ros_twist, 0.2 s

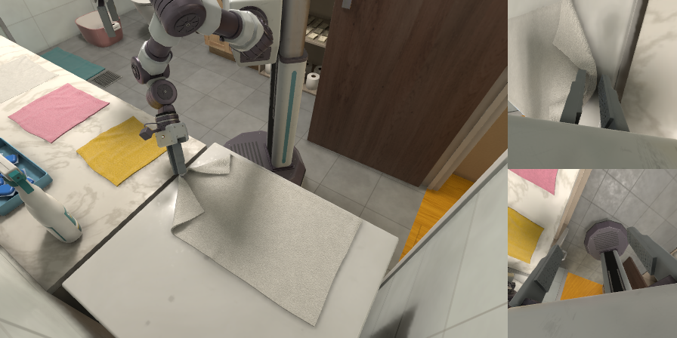R 518 48 1077, 0 0 -100, 0 -100 0, 104. L 349 561 874, -8 71 -70, 54 -55 -63, 21. Camera 245 1117 1540, -12 -62 -77, -98 18 0

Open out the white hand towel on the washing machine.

right_twist: {linear: {x: 0.003, y: -0.001, z: -0.001}, angular: {x: 0.00, y: 0.00, z: 0.00}}
right_gripper: {position: 0.104}
left_twist: {linear: {x: -0.025, y: -0.042, z: 0.096}, angular: {x: -0.52, y: -0.13, z: -0.22}}
left_gripper: {position: 0.030}
